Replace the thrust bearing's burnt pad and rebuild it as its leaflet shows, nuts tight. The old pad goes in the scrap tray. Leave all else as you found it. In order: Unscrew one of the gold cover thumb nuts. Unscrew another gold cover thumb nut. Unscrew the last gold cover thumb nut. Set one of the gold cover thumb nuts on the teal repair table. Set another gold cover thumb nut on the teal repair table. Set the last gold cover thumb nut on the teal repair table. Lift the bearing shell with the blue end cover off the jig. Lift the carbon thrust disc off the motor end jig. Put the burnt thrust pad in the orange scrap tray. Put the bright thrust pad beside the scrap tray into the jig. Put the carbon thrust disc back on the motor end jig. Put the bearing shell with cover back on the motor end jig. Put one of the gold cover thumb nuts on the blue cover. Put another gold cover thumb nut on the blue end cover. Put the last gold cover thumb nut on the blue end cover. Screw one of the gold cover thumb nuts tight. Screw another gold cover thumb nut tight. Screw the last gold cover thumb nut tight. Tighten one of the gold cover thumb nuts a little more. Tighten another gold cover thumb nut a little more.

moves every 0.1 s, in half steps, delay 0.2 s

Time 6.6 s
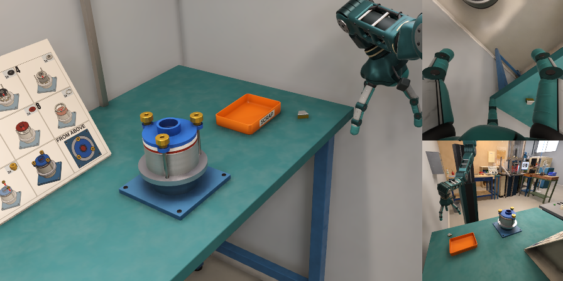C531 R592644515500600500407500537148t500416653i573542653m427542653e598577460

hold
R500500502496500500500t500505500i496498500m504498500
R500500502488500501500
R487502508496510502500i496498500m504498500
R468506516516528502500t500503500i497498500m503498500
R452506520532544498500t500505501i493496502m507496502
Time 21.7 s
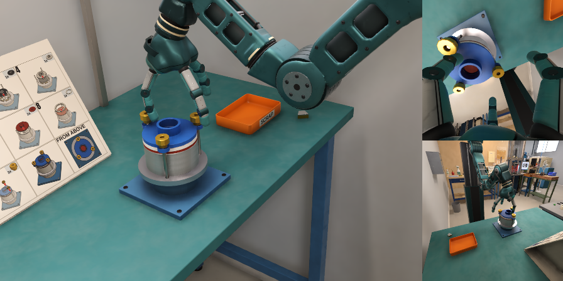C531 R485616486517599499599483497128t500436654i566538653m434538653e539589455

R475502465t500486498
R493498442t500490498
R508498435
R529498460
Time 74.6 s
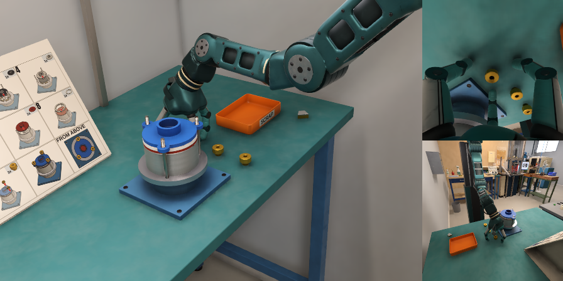C531 R482656513499600500599501483094t500444653i547527653m452527653e545588463

Rt500489499
hold
Rm496502499
hold
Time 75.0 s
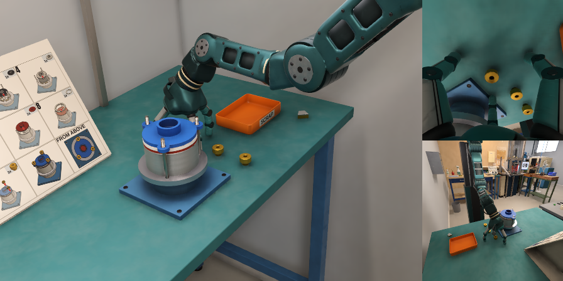C531 R482656513499600501599501483127t500427653i563536653m439535653e545588464

Rm496502499
hold
Rm496503499
R498496496m495503499
R498476496
R498450496500500500500
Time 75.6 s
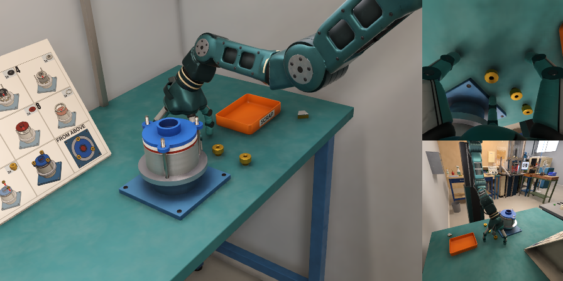C531 R482655513500600501599501484128t500427652i563536653m438536653e545588463

R500422496500492500500m495503498
R501402496500484500500m500500499
R501392494500478500500m502499500
R496394486500474498500
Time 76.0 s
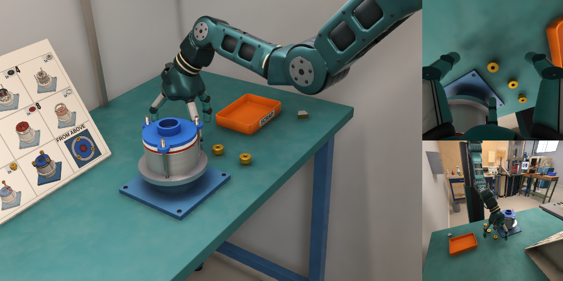C531 R482641512499600501599501489132t500427652i563536653m433538651e546588463

R494402470498470498500m502499501
R492416453498468498500
R491436429500468498500
R489454411500468498500
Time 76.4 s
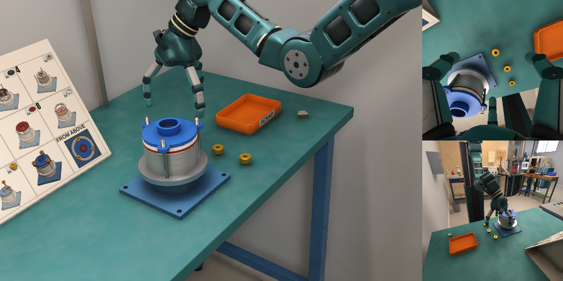C531 R481621507499600500600501509130t500427652i563536653m436537652e543586464

R488472401498470500500
R488486401498472500500
R486506405498474498500
R486524419498480498500
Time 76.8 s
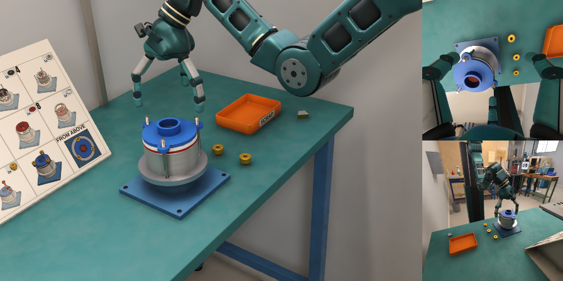C531 R478614487499600501595501531130t500427652i563536653m436537652e541589457

R492554451500488500500
R498578484500496500500
R504586500
R504576500
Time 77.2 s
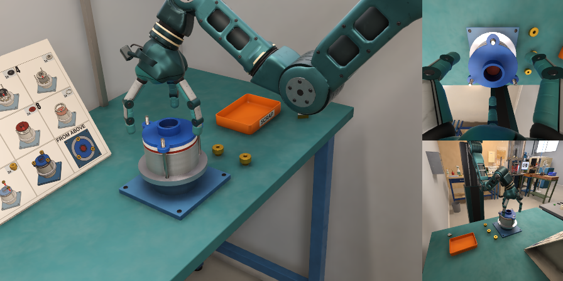C531 R476624476500600501592500540130t500427652i563536653m436537652e543593450

R504552498
R500526498
hold
hold
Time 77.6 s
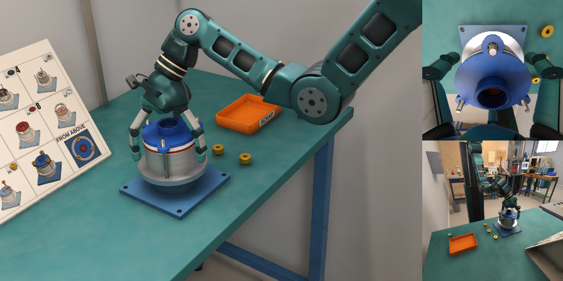C531 R477636476500600500592500540130t500427652i563536653m436537652e546596448

hold
hold
Rt500505500i496498499m505497500
Rt500511500i491495499m510494500
R500500500t500511500i490494500m510494500
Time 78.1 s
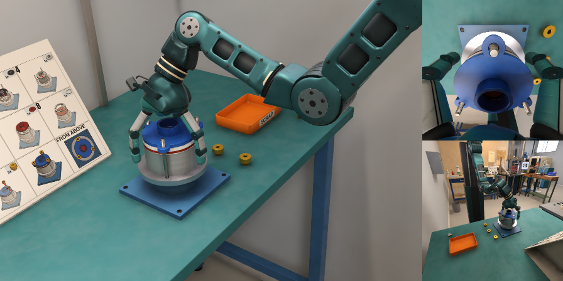C531 R477636476499600500592501540130t500427652i563536653m436537652e546596448

Rt500508500i489494500m510494500
Rt500505500i499499500m509495500
Rt500499500m504497500
Rt500497501i494496501m505497501
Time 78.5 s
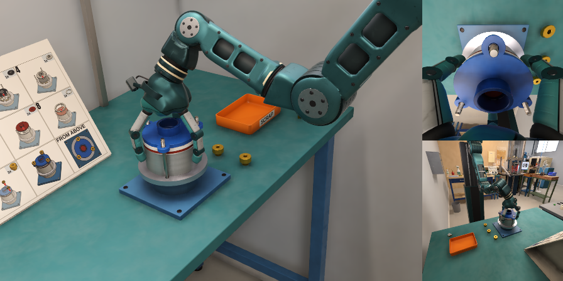C531 R477636476499600500592501540106t500438652i554531652m448530652e546596448

R500500500500498500500t500506501i483490500m514492500
R498498500t500515500i474485498m524486497
R498494500t500517500i472484497m526485496
R498484498500502500500i472484497m526485496
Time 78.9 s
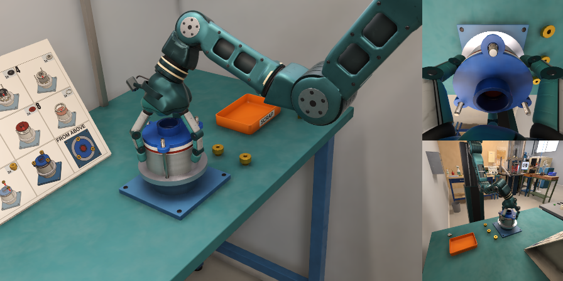C531 R477635476499600500592500540103t500439653i553531652m450529653e546596448

R498470498
R498450498
R500432500
R500422500
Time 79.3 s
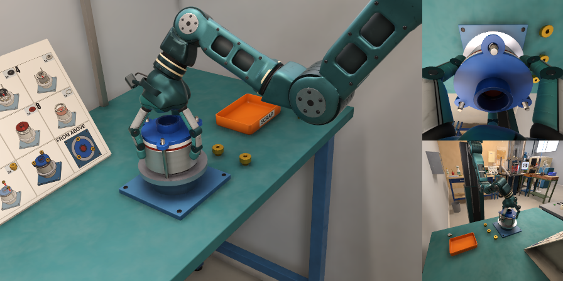C531 R476630476500600500592500539103t500439653i553530653m450529653e545595449

R498410502
R496412502
R497416504
R487430490
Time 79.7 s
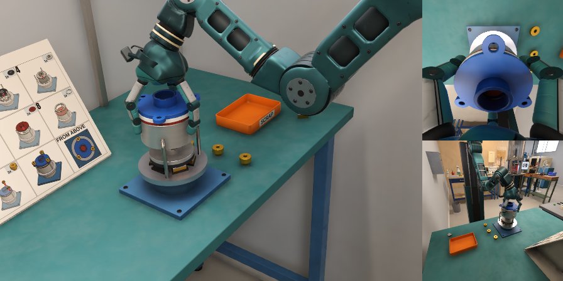C531 R476615476500600500592500540103t500438653i552530653m450529653e540591452

R467450464500498500500
R454476437500496500500
R447490428
R444502424500498500500
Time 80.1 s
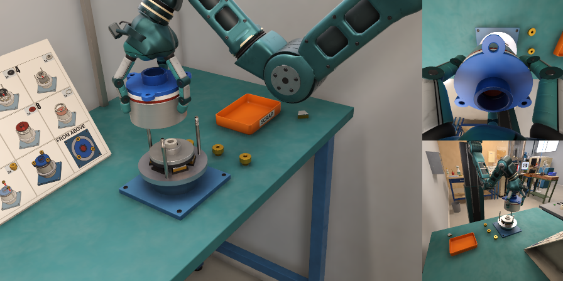C531 R470606470500600500591500541103t500438653i552530653m450529653e534586451

R444506424500496502500
R448514426500496502500
R451524430500496502500
R454536435500496502500
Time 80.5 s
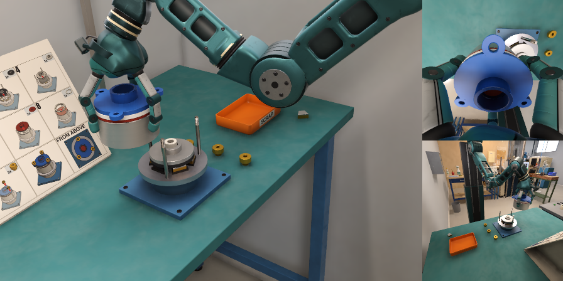C531 R458609454500600500590500543103t500438653i552530653m450529653e528584443

R461550442500496502500
R470564453500496502500
R480576466
R487580479500498502500
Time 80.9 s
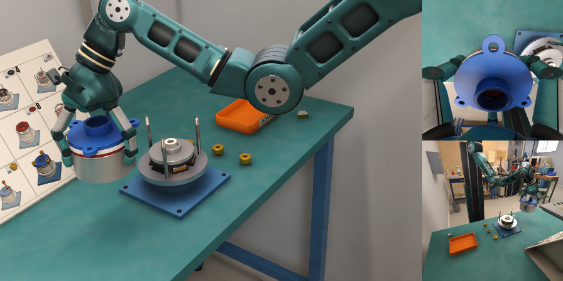C531 R449620442500600500589500545103t500438653i552530653m451529653e526584437

R497582488500496502500
R501576496
R502566498
R500548500
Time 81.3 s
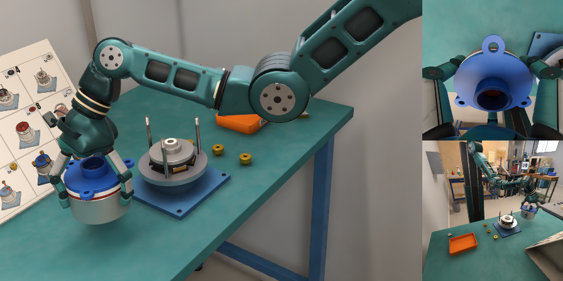C531 R448638439500600500588500547103t500438653i552530653m451529653e528586435

R502536500500498502500
R504526500
R506522499
R504516501
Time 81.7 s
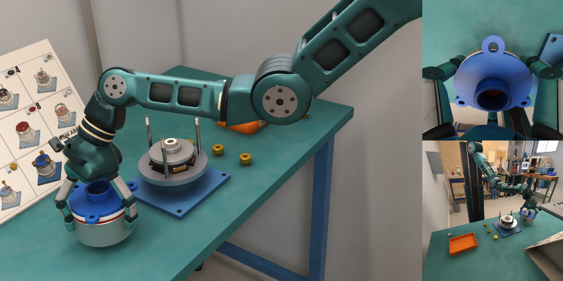C531 R447648439500600500588500548103t500438653i552530653m451529653e528587434

R502510502
hold
hold
R502504500t500513500i480489499m519488498
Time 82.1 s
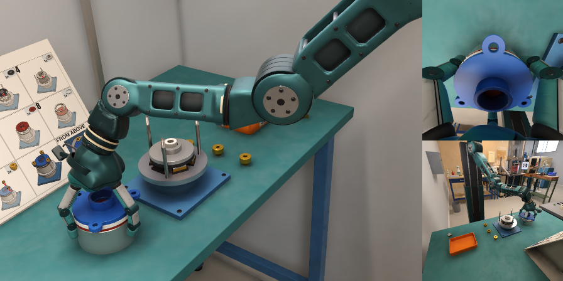C531 R448651439499600500588501548103t500438653i552530653m451529653e528587435

Rt500504500i493496500m506496500
Rt500499500i501500500m499500500
Rt500499500i501501500m499501500
Rt500499500i501501500m499501500
Rt500498500i502501500m498501500
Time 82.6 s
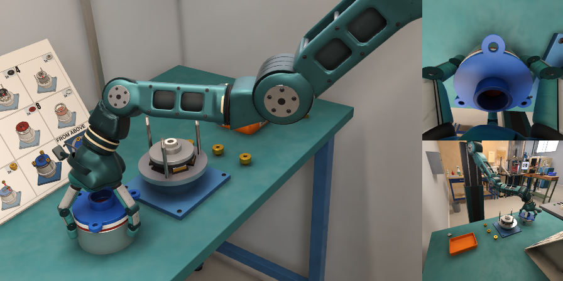C531 R448651439499600500588501548107t500436653i554531653m449530653e528587435

Rt500495500i505503500m494504500
Rt500490499i509505500m489506500
Rm489506500
Rt500495500
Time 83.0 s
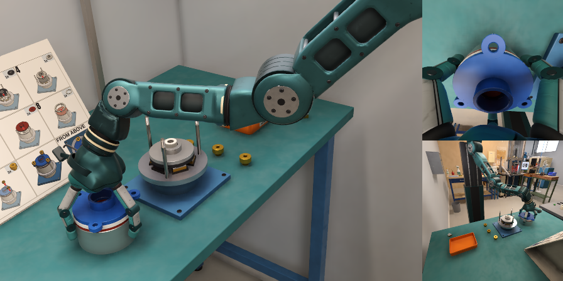C531 R448651439499600500588501548119t500430653i559534653m443533653e528587435

Rt500499500
hold
Rt500501500
hold
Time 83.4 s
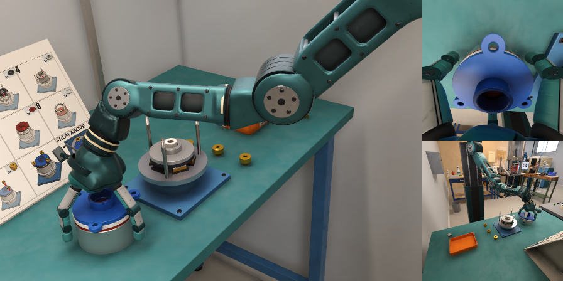C531 R448651439499600500588500548130t500426652i563536653m436537653e528587435

hold
R498496500
R496488502
R494462503
R496434502
R498412500
R507406505
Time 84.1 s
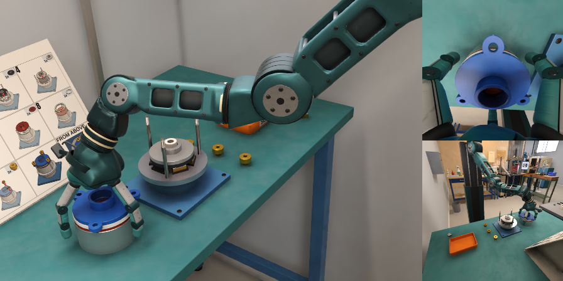C531 R447646439499600500588501548130t500426653i563537653m436537653e528586435

R521416524500506498500
R538432544498514498500
R550452562498518498500
R555464572500520498500
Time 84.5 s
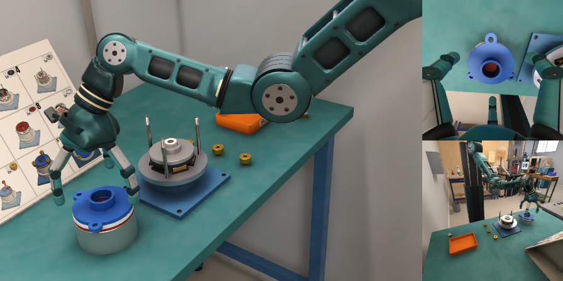C531 R450628442499600500589501545130t500426653i563537653m436537653e529587437

R556470578500522498500
R556472578500524498500
R556474580500524498500
R556480578502522498500
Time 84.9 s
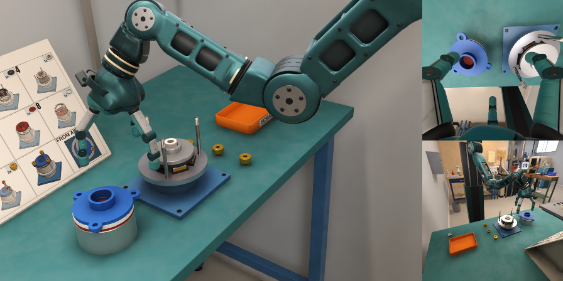C531 R461620457499600499595501532130t500426653i563537653m436537653e535591443

R554494578502518500500
R549514568500514500500
R533550540500508498500
R513580510
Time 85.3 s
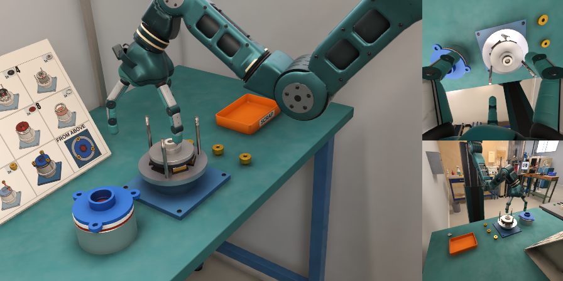C531 R473618473499600500599501517130t500426653i563537653m436537653e542593448

R504594498
R502586498
R500558500
R500532500
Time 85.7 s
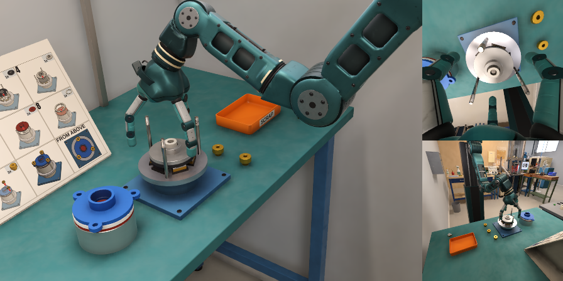C531 R476635476500600500599500515130t500426653i563537653m436537653e547597446

hold
hold
hold
hold
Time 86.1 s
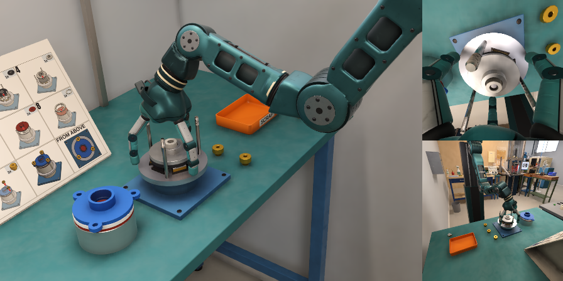C531 R476640476500600500599500515130t500426653i563537653m436537653e548598445

hold
hold
R500500500
hold
hold
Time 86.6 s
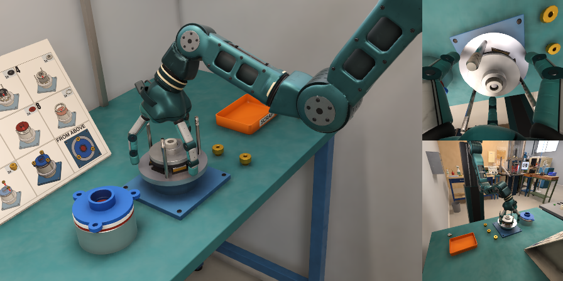C531 R476639476500600500599500515130t500426653i563537653m436537653e548598445

Rt500506500i496497500m504498500
Rt500511500i491495500m509495500
Rt500511500i490494500m509495500
Rt500508500i490494500m509495500
Rt500505500i490494500m509495500
Rt500504500i490494500m510494500
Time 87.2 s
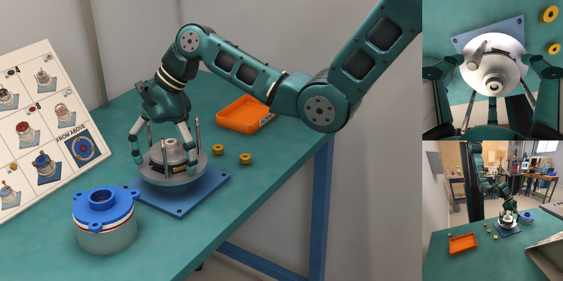C531 R476639476500600500599500515110t500437653i555531653m444532653e548598445

Rt500505500i490494500m510494500
Rt500507500i501500500m510494500
Rt500508500m509495500
Rt500508500m499501500
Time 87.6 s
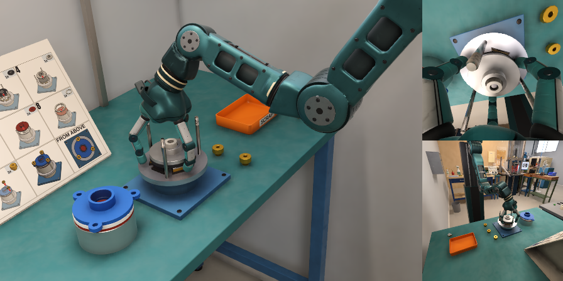C531 R476639476500600500599500515090t500444653i546527653m456525653e548598445

Rt500510500
R498500500t500502500i494497500m506497499
Rt500507499i484491498m515491497
Rt500514497i476486496m523487494
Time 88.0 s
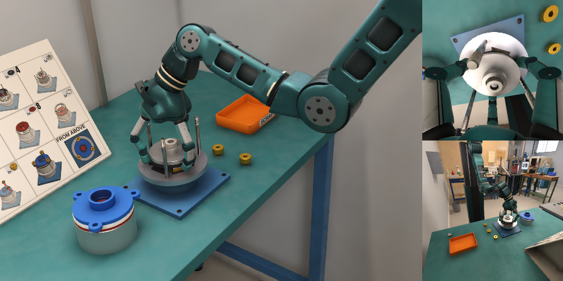C531 R476639476499600500599500515088t500451653i549528653m456526653e548598445

Rt500515497i476486495m523487494
R500498500500498500500t500515497i477487496
R502496500m522488495
R502492498500500500500
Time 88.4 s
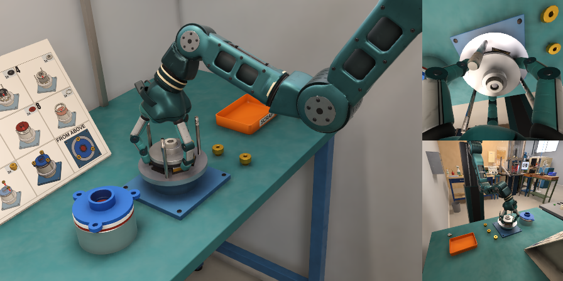C531 R476639476500600500599500515083t500452652i546527652m459524652e548598445

R500482498500502500500
R500468500
R500452502
R502444502
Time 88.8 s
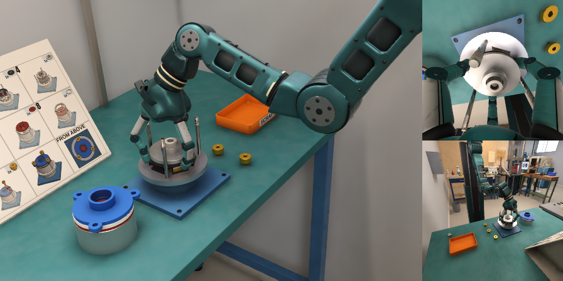C531 R476638475500600500599500515083t500452652i546527652m459524652e548597445

R498428500500498500500
R494412499500496500500
R477404491500492500500
R455410477500488500500
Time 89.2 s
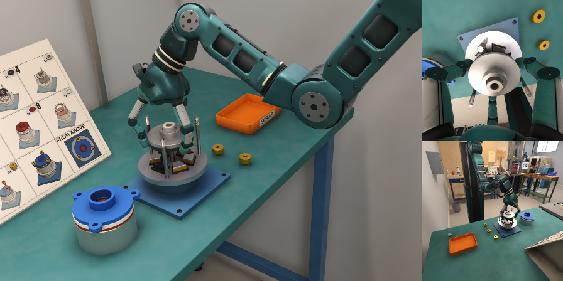C531 R475623476499600500599501516083t500452652i546527652m459524652e544594448

R429434466500486500500
R410474459500484500500
R407508451500484500500
R412524444500484500500
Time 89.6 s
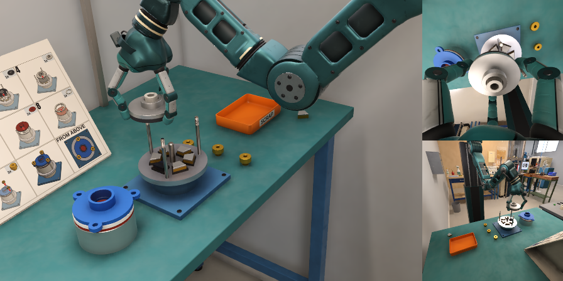C531 R465611471500600500597500524083t500452652i546527652m459524652e531585449

R429532434500484502500
R450538420500484502500i478486496m522489495
R475544410500486502500i478486496m522489495
R495548408500488502500i478486496m522489495
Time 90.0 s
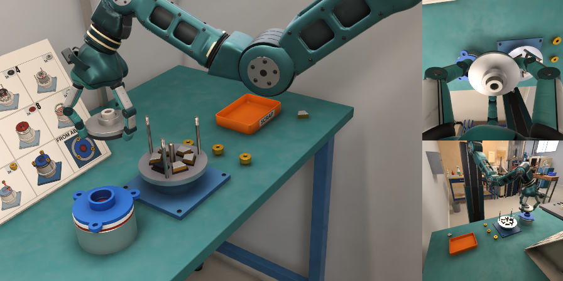C531 R448617459500600500594500535083t500452652i546527652m459524652e523579444

R508548422500490502500i478486496m522489495
R511546442500492502500i478486496m522489495
R510544469i478486496m522489495
R507542489i478486496m522489495
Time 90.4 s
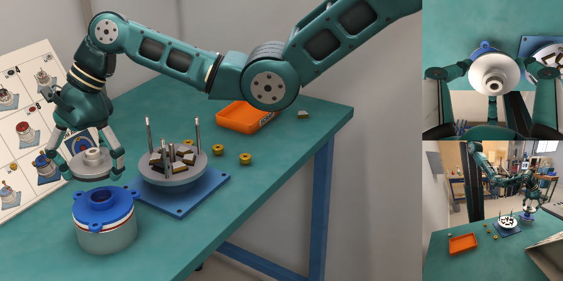C531 R446627442500600500590500543083t500451652i546527652m459524652e526584435

R504530500i478485496m522489495
R502514500i478485496m522489495
R502502500i478485496m522489495
Ri478485496m522489495
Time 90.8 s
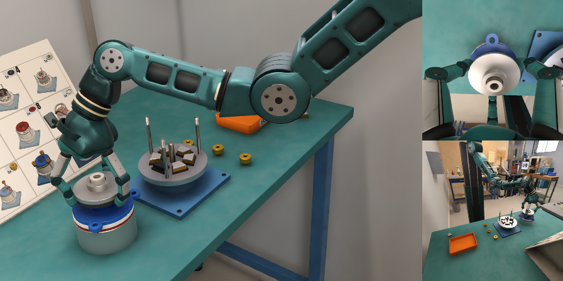C531 R447635439500600500590500544083t500452652i546527652m459524652e528586434

Ri478485496m522489495
Ri478485496m522489495
Ri478485496m522489495
R502502500500498500500t500507499i489492499m511495498
Rt500499500i500500501m501500500
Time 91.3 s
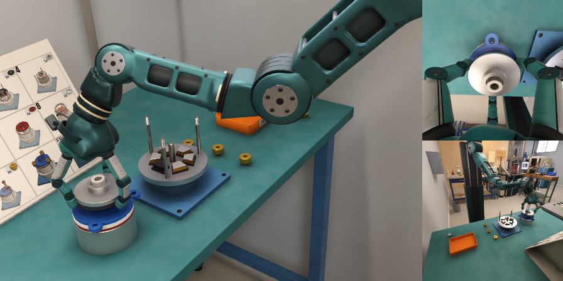C531 R447635439499600500590500544083t500451652i546527652m459524652e528586434

R502500500500496500500i501500500m499500500
Rt500499500i501501500m499501500
R502502502500496500500t500499500i501501500m498501500
R502500502500496500500t500498500i502501500m498501500
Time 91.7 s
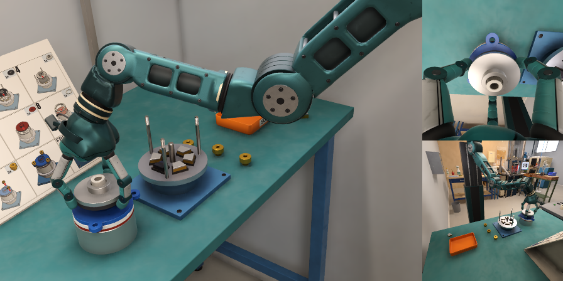C531 R447635439499600500589501546087t500449652i548528653m457525652e528586434

R502482502t500490500i507504500m491505500
R504452501t500483500i511506500m487507500
R514436518t500486500m488507500
R536442544500502500500t500494500i504502500
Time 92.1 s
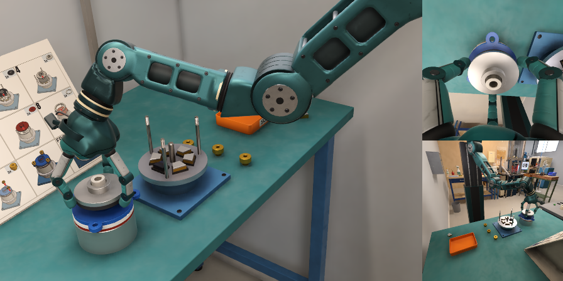C531 R448631439499600500588501547104t500440653i554531653m450529653e527586435

R553456570500504498500i499500500
R561468583500506498500t500501500
R563474587500506498500
R565476585500506498500
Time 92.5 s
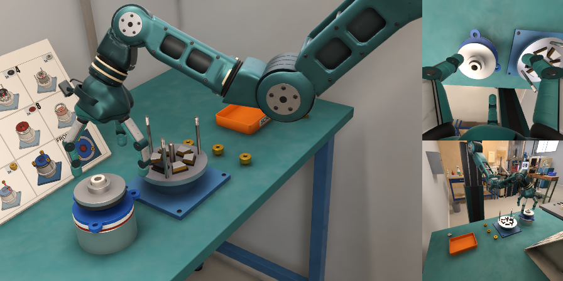C531 R457621451499600500589501545116t500434653i558533653m443533652e532588441

R564478581500506498500
R560484579500506498500
R549488570
R537490554500504500500
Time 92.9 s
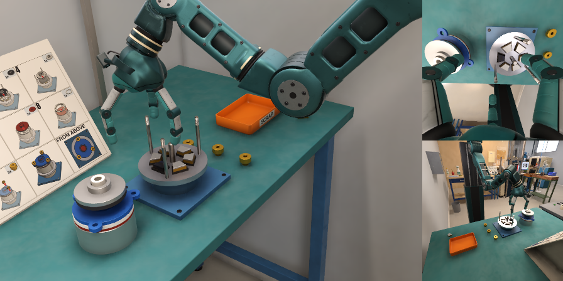C531 R472617470499600500591501541116t500434653i557533653m443533652e538591448

R522492534
R510498513
R500500502
hold
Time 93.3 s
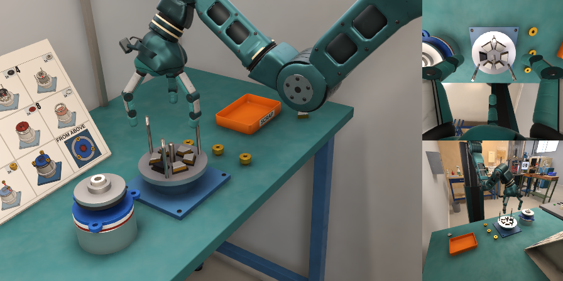C531 R476615476499600500592501540116t500434653i557533653m443533652e541591452

hold
hold
Rt500510500i491495500m509495500
Rt500527500i475486500m524486500
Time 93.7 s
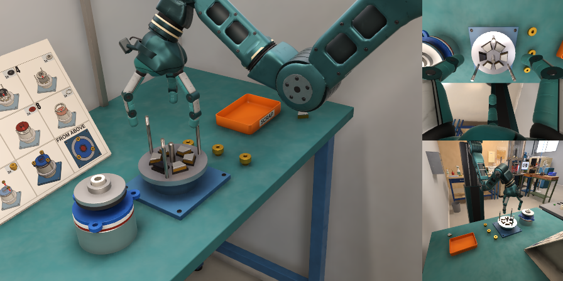C531 R476615476499600500592501540116t500434653i557533653m443533652e541591452

Ri484491504m515491504
Ri488493504m511493504
Ri488493503m511493504
Rt500502500i484491500m515491501
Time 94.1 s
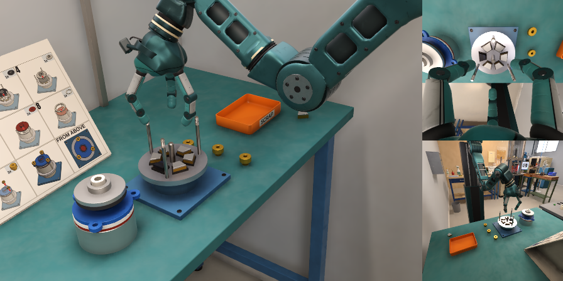C531 R476615476499600500592501540072t500460653i540523656m460523656e541591452

Ri482490499m517490499
Ri482490497m518489497
Ri482490496m518490496
Rm515491497
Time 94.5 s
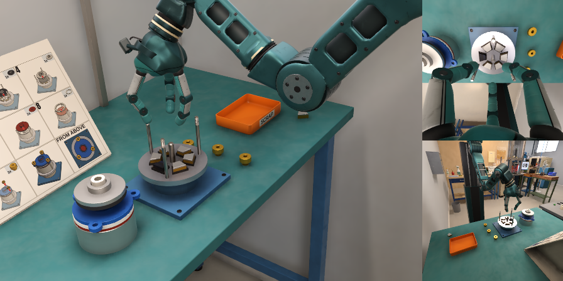C531 R476615476499600500592501540042t500461653i521512656m478513656e541591452

Ri492495498
Rm505497499
R500504500500496500500m502499499
R495522493500472500500
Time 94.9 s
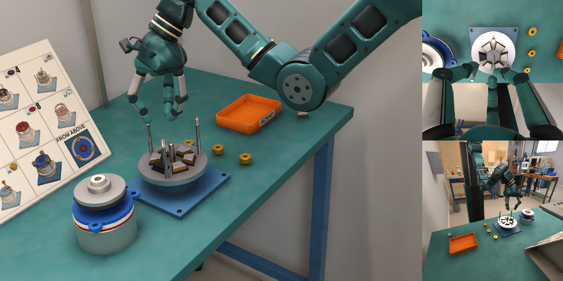C531 R476615476499600500592501540021t500461653i508505653m492504653e541591452

R490544487498446500500
R488558481498430500500
R488562483498430502500
R493560489498454502500
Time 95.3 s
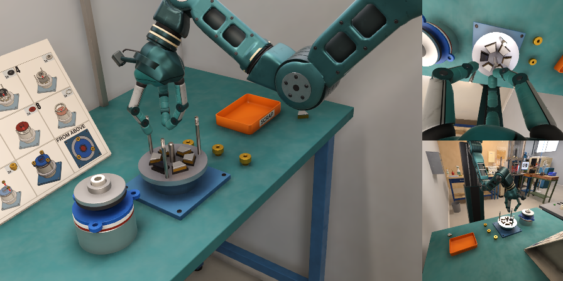C531 R475623474499600499575501566021t500461653i508504653m492504653e539590453

R500558496
R502558500
R502552500
R500536500
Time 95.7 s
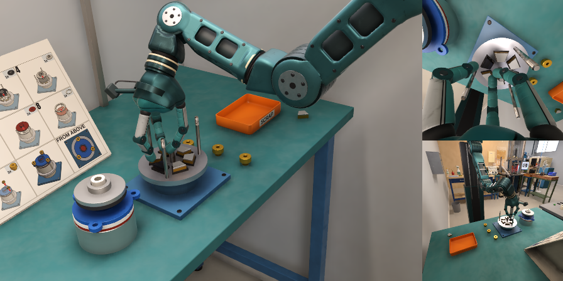C531 R474636472499600498560502580021t500461653i508504653m492504653e539590453

R500522500
R500510500
hold
Ri500500499
